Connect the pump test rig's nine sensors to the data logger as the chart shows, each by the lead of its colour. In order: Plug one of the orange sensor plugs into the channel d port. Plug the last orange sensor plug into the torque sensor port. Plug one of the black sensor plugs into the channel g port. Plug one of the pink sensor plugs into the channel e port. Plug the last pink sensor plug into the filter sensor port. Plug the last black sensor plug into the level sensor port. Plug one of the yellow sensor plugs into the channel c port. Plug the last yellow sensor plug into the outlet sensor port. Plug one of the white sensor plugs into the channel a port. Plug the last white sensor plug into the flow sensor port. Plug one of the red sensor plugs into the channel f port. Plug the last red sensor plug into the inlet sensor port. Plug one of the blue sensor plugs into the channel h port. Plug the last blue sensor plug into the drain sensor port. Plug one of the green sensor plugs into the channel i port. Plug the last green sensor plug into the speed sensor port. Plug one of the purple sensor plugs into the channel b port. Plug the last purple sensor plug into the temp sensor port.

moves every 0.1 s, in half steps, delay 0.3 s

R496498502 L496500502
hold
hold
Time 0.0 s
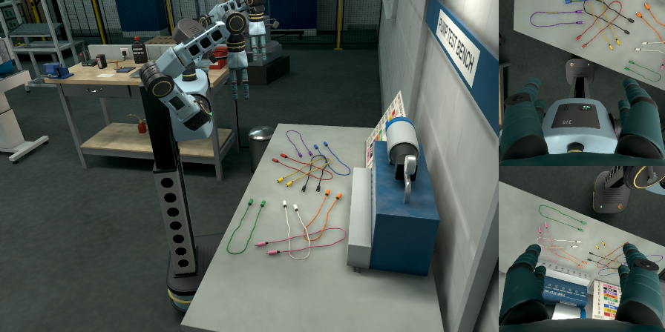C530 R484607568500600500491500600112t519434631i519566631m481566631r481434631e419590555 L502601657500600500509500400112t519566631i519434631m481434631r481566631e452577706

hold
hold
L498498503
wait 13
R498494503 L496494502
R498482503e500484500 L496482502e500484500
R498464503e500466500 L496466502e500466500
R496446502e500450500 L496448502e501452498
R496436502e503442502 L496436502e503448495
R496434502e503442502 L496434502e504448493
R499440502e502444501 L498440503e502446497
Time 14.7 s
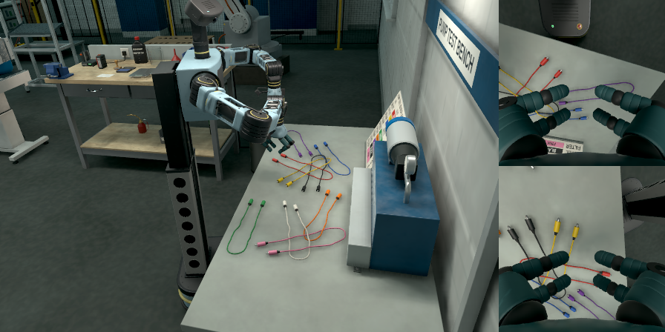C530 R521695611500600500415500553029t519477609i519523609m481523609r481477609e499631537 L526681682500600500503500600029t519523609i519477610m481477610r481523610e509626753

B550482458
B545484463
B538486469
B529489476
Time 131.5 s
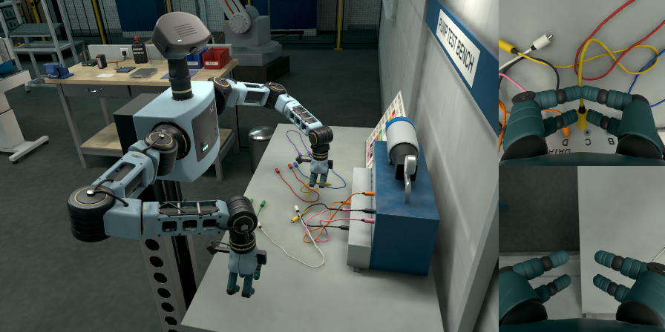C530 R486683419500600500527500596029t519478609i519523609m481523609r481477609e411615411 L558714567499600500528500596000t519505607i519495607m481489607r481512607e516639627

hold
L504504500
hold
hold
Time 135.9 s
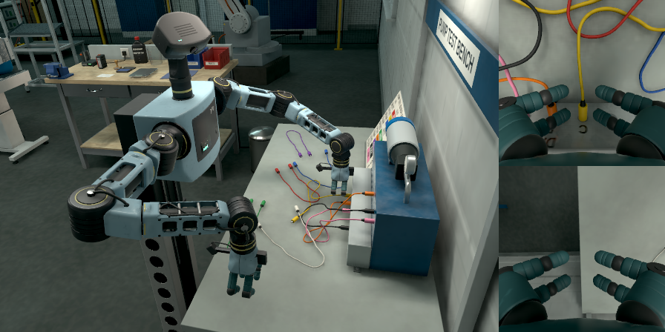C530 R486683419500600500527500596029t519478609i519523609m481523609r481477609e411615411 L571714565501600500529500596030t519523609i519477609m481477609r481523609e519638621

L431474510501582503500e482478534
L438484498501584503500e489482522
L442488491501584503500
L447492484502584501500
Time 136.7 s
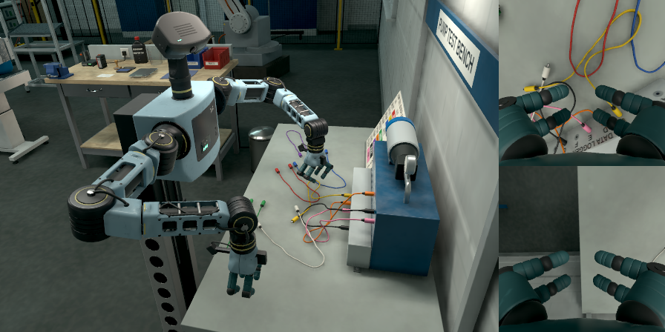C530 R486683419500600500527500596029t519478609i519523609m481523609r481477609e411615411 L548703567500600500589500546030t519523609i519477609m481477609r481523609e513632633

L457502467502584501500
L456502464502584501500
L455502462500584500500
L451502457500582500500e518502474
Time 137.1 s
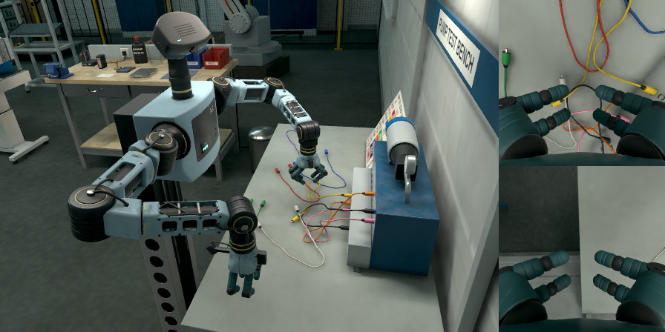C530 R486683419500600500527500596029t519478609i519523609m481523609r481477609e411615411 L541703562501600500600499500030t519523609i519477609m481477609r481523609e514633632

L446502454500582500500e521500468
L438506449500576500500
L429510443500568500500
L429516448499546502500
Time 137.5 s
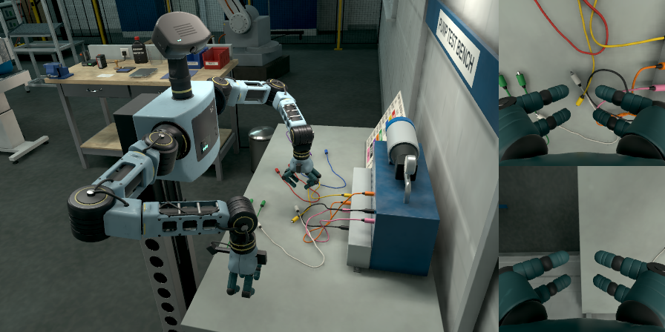C530 R486683419500600500527500596029t519478609i519523609m481523609r481477609e411615411 L534703555501600501589500454030t519523609i519477609m481477609r481523609e517634627

L437522457
L457518474
hold
L491504499498500499500
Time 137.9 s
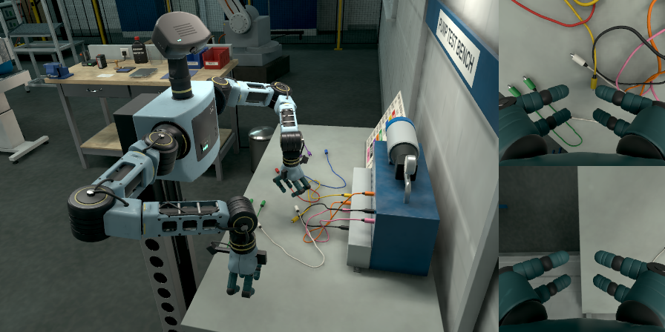C530 R486683419500600500527500596029t519478609i519523609m481523609r481477609e411615411 L523705546501600501567500425030t519523609i519477609m481477609r481523609e520636620

L496500502
L498500503
hold
hold
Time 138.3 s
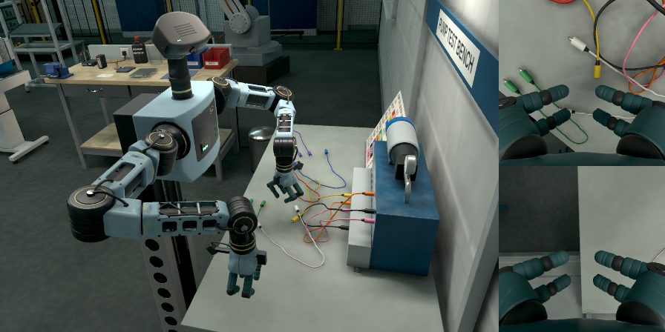C530 R486683419500600500527500596029t519478609i519523609m481523609r481477609e411615411 L519707544501600500565500424030t519523609i519477609m481477609r481523609e521638619

B504500500
B513500500
B523499499
B527499499
B520499500
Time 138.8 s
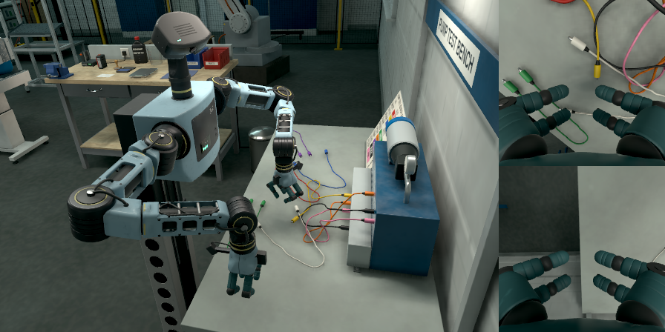C530 R486683419500600500527500596029t519478609i519523609m481523609r481477609e413615410 L520707543501600500565499424030t519523609i519477609m481477609r481523609e523638618

hold
hold
hold
hold
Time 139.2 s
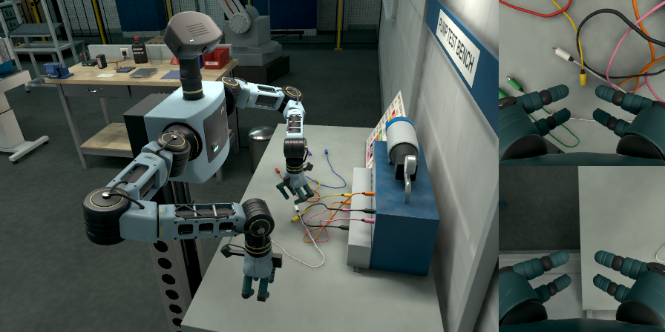C530 R496684415500600500528500596029t519478609i519523609m481523609r481477609e420615408 L530708540500600500565500424030t519523609i519477609m481477609r481523609e530638616

hold
hold
hold
hold
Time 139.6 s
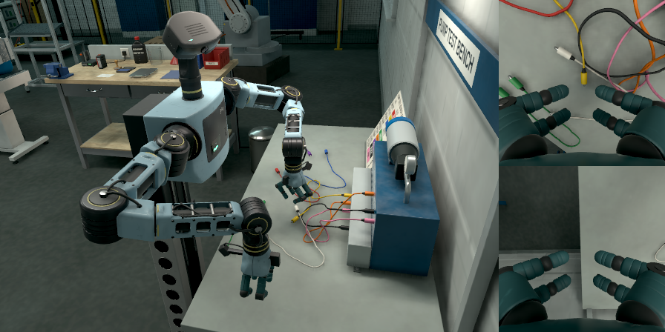C530 R494683416501600500528500596029t519478609i519523609m481523609r481477609e420615408 L527707541501600500565499424030t519523609i519477609m481477609r481523609e530638616

hold
hold
hold
hold
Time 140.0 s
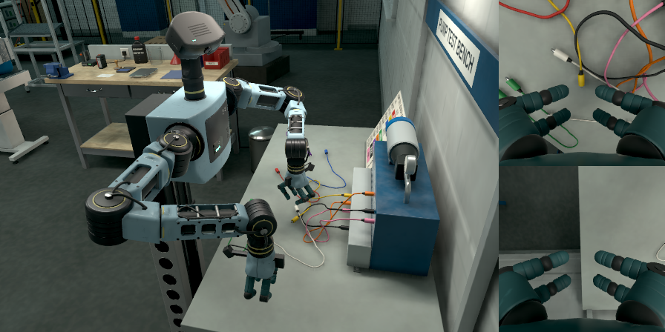C530 R495683416500600500527500596029t519478609i519523609m481523609r481477609e420615408 L529707540501600500565500424030t519523609i519477609m481477609r481523609e530638616

hold
L486526492500498500500t500499500i500502499m500502499r500498499
L476556481500496500500t500494497i500510495m500510495r500490495
L467594473500494500500t500498499i500504498m500504498r500496498
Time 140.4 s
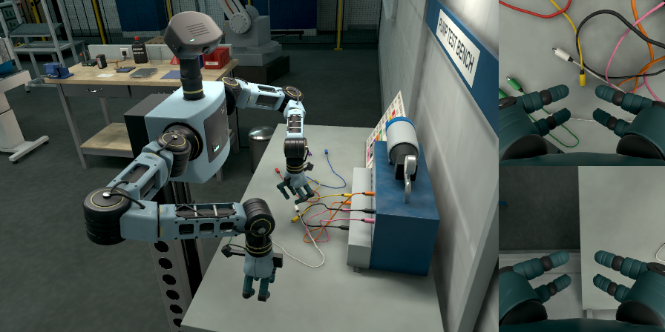C530 R495683416500600500527500596029t519478609i519523609m481523609r481477609e420615408 L529707541501600500565500424030t519523609i519477609m481477609r481523609e530638616

L470616473t500492496i500512494m500512494r500488494
L476612481500496500500t500499501i500501501m500501501r500499501
L486590492t500494498i500508497m500508497r500492497
L494554499t500502502i500494504m500494504r500506504
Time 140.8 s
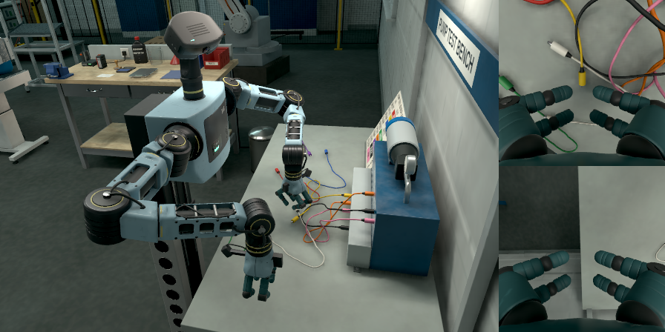C530 R495683416500600500527500596029t519478609i519523609m481523609r481477609e420615408 L525717537500600501567500426021t519520607i519483606m481483606r481517606e530645610

Lr500506504
Li500493504m500493504
hold
hold
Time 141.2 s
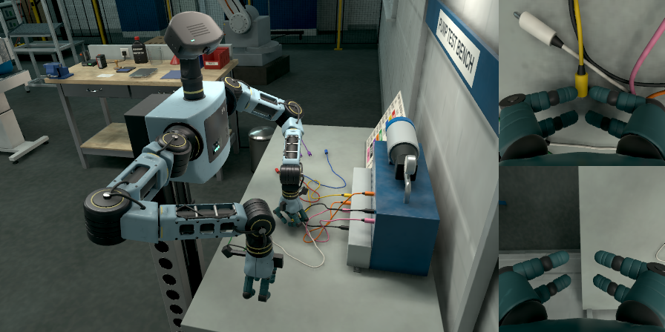C530 R495683416500600500527500596029t519478609i519523609m481523609r481477609e420615408 L523731535500600501568501427014t519517607i519486606m481486606r481514606e528650606

Lt500496501i500504501m500504501r500496501
hold
Lt500496501
Lt500495500i500505500m500505500r500496500
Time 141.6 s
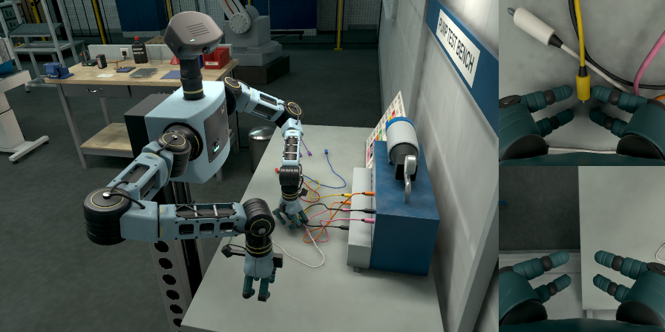C530 R495683416500600500527500596029t519478609i519523609m481523609r481477609e420615408 L523731535500600501568500427020t519518609i519482609m481482608r481517608e528650607

Lt500497500i500505500m500505500r500495500
Lt500501500i500499500
Li500499500m500505500r500495500
Lm500505501r500495501
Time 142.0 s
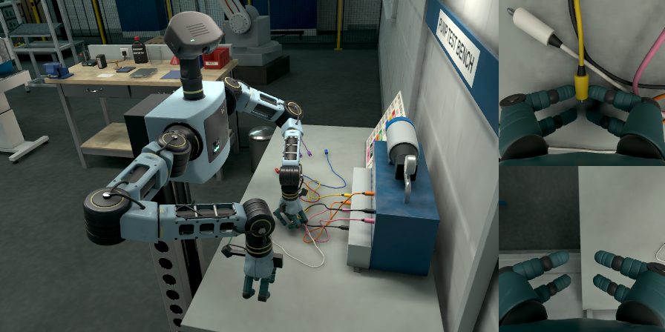C530 R495683416500600500527500596029t519478609i519523609m481523609r481477609e420615408 L523731535501600501568500427011t519513609i519486609m481488609r481512609e528650606

hold
Li500501500m500499500r500501500
Lt500494496i500509494m500506494r500494494
Lt500489492i500517487m500514487r500486487
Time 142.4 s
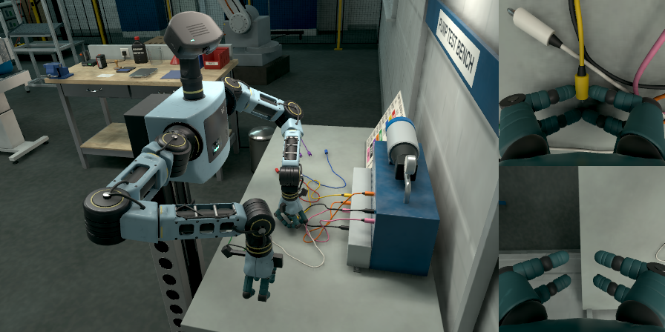C530 R495683416500600500527500596029t519478609i519523609m481523609r481477609e420615408 L523731535501600501568500427013t519515609i519485609m481493609r481507609e528650606

Lt500486488i500520482m500518481r500482481
L490494497t500487490i500519484m500516484r500484484
L481486489500498500500m500516484r500484484
L466486475
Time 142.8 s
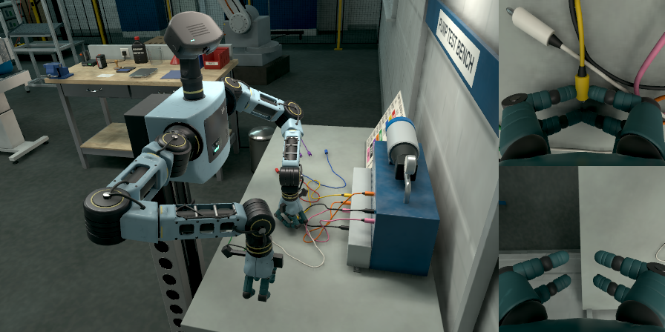C530 R495683416500600500527500596029t519478609i519523609m481523609r481477609e420615408 L523732535500600501568500427008t519513607i519488607m481495606r481505606e528650606

L458490465498496499500
L454502463
L459508468498496499500
L472510481
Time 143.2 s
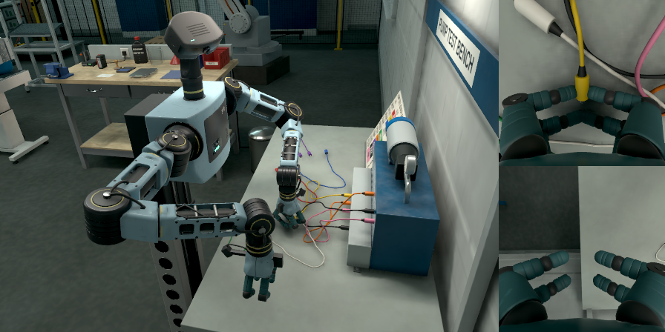C530 R495683416500600500527500596029t519478609i519523609m481523609r481477609e420615408 L519730532501600501569500427008t519512607i519488607m481495606r481505606e528651604

L485506491500498500500
hold
hold
hold
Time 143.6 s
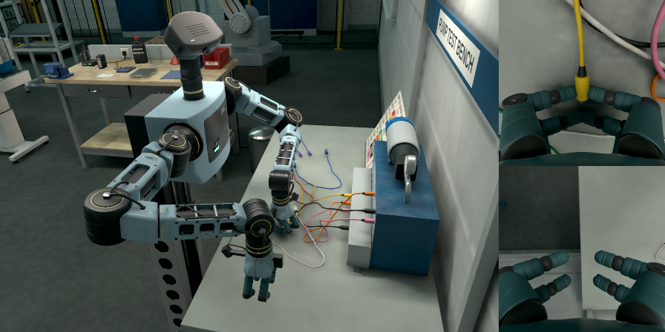C530 R495683416500600500527500596029t519478609i519523609m481523609r481477609e420615408 L514731527501600500570500429008t519512607i519488607m481495606r481505606e528654599

Lt500490494i500515488m500513489r500487489
Lt500497498i500506497m500505497r500495497
Lt500501500i500499500m500499500r500501500
Lt500503500i500497500m500497500r500503500
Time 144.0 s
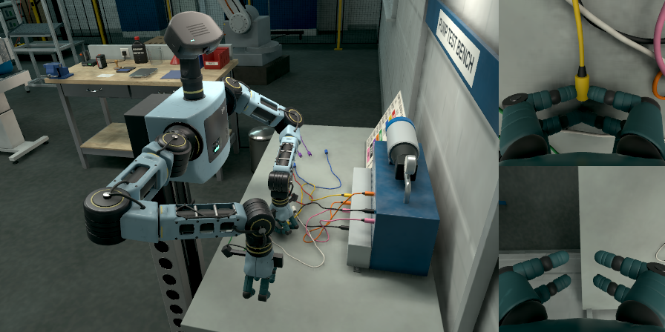C530 R495683416500600500527500596029t519478609i519523609m481523609r481477609e420615408 L514731527501600500570500429008t519512607i519488607m481495606r481505606e528654599

Lt500505499i500495499m500495499r500505499
Lt500511501i500489500m500486501r500514501
Lm500486501r500514501
Lt500504502i500495501m500489502r500511502
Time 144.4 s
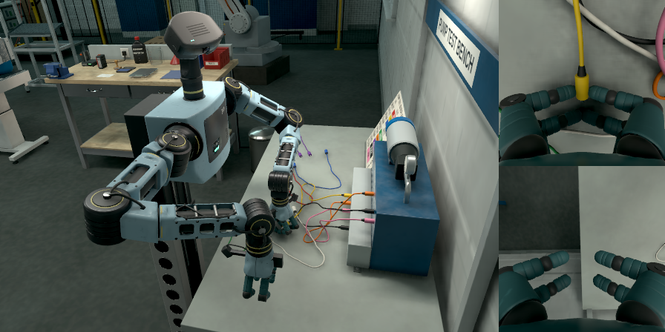C530 R495683416500600500527500596029t519478609i519523609m481523609r481477609e420615408 L514731527501600500570500429013t519515607i519486608m481493607r481507607e528654599

Lm500494501r500506501
hold
L498496503
L500476504
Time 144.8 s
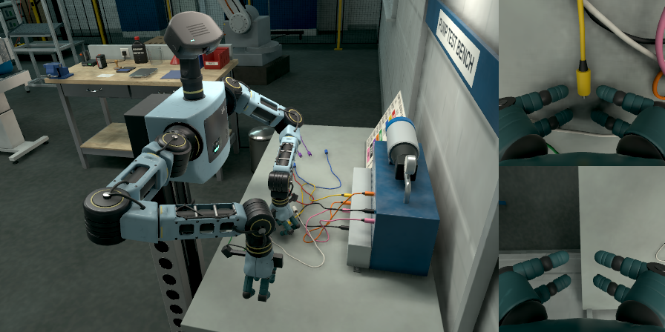C530 R495683416500600500527500596029t519478609i519523609m481523609r481477609e420615408 L514731527501600500570500429030t519523609i519477609m481479608r481521609e528654599

L503454507
L519436523
L536432541
L547444549
L546460548502498501500
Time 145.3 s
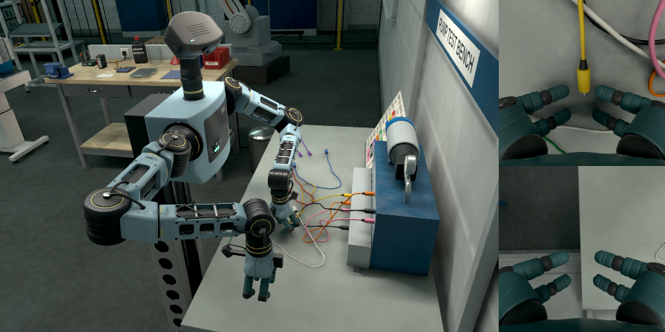C530 R495683416500600500527500596029t519478609i519523609m481523609r481477609e420615408 L514728527501600500570499429029t519523609i519478609m481478609r481522609e528653600

L530480535
hold
hold
hold
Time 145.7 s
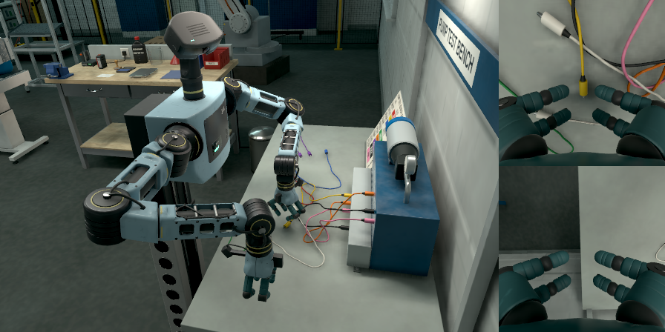C530 R495683416500600500527500596029t519478609i519523609m481523609r481477609e420615408 L521718535501600500570500429029t519523609i519478609m481478609r481522609e529646609

hold
hold
hold
L503524507498488499500t500498499i500502499m500502499r500498499
